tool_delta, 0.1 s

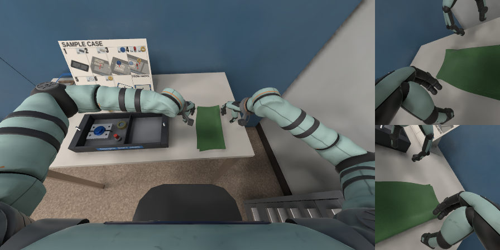R 184 461 346, 0 100 0, -51 0 86, 39, tips 13 14 104, 18 65 105, 3 65 106. L 5 463 348, 0 100 0, -50 0 -87, 38, tips 13 -14 104, 18 -65 105, 3 -65 105. Base. Head 0 52. Camera 1395, 0 84 55, 100 0 0

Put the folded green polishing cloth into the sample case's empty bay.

R501503504499502504500t500501500i500500500m500499500 L505496503501502496501t500500500i500500500m500500500 B500500500
